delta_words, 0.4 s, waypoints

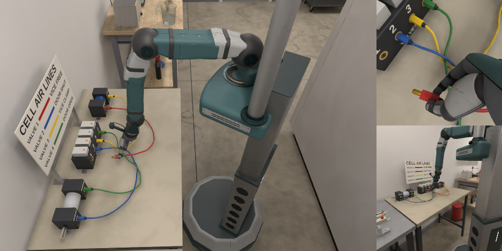R -309 1022 704, -33 71 -63, -12 63 77, 3, tips 15 35 124, 16 61 125, 7 45 63. Base. Camera 1107, 1 75 66, 100 -1 0

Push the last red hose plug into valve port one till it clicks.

R left 65 down 29 away 13 tipnear 2 cw 9 tipright 3 close 3t502524490i504476490m500500500 B500500500
